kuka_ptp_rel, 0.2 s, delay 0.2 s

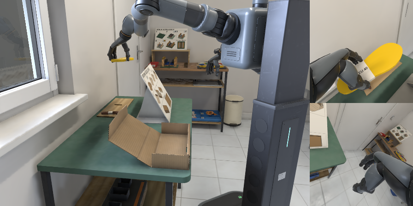R joints 11 29 -30 129 7 -92 43, 502 -145 205, -1 0 -100, 100 0 -1, 60, tips 16 8 124, 27 85 125, 6 85 125, -16 85 121. L joints 94 104 -107 114 66 -51 88, 586 454 327, 12 -19 -97, -73 -68 5, 63, tips 17 -8 124, 27 -88 125, 6 -88 124, -16 -87 121. Torso joints 706. Base. Camera -754 915 489, 85 -43 -29, -45 -89 -1

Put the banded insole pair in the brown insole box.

R: PTP_REL {A1 0.00, A2 -0.02, A3 -0.05, A4 -0.09, A5 -0.03, A6 0.06, A7 0.02}
R: GRIP(60.3)
L: PTP_REL {A1 -0.02, A2 -0.10, A3 0.00, A4 -0.09, A5 0.02, A6 0.01, A7 0.00}
L: GRIP(48.5)
SET_base({forward -57.5, left -1.6, turn_left 3.16})
